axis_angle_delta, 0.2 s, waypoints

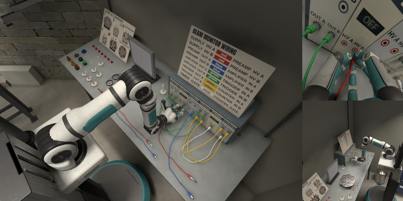R 682 -58 71, 96 0 -29, -9 -95 -30, 9, tips 0 -11 147, 13 -3 147, 8 11 146, -8 11 146, -11 -3 147. Base. Camera 186 -435 1064, 34 46 -82, 74 -67 -7

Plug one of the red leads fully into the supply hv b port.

position: -0.1 -0.1 -0.1; rotation: 0.14 0.86 -0.49 0.1; gripper: 0.0; thumb: 0.0 1.8 -1.1; index: -2.3 0.6 -1.6; middle: -1.2 -1.8 -1.4; ring: 1.2 -1.8 -1.4; little: 2.1 0.6 -1.5
base: 0.0 0.0 0.0
